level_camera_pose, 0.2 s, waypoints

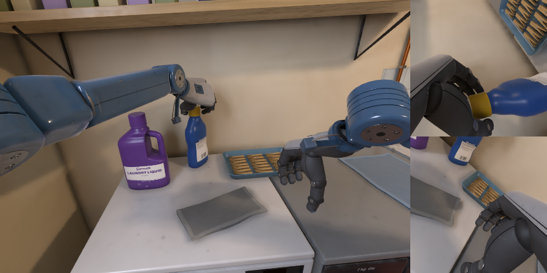R 226 352 429, 0 100 1, -19 -1 98, 85, tips 22 13 177, 30 120 178, 5 120 178, -18 121 173, -39 124 155. L -55 226 808, -27 57 77, -95 0 -33, 57, tips 21 -27 176, 30 -105 178, 5 -106 178, -18 -107 173, -39 -110 155. Camera 471, -2 39 92, 100 6 0
R556588357500600501481499598085t500500500i500500500m500500500r500500500l500500500 L486556452473557577405500467057t500500500i500500500m500500500r500500500l500500500

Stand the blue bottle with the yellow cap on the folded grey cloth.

R556588357500600501481499598086 L486556452473557577405500467050t500497500i500505500m500505500r500505500l500504500
